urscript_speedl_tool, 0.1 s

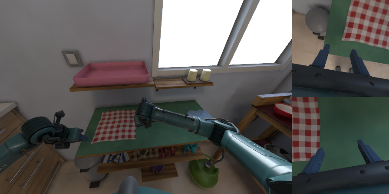R 5 455 387, 5 88 47, 95 -18 24, 80. L -321 444 274, 0 91 41, 99 -5 11, 50. Base. Head -8 35. Camera 547, 0 58 82, 100 0 0

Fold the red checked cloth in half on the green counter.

speedl(in_tool([-0.057, -0.188, 0.018, 0.20, -0.10, 0.39]), a=5) # right
rq_move(69) # right
speedl(in_tool([0.072, 0.043, 0.130, 0.06, 0.07, -0.02]), a=5) # left
rq_move(140) # left
set_base([0.000, 0.000, 0.00])
set_head([0.00, 0.00])
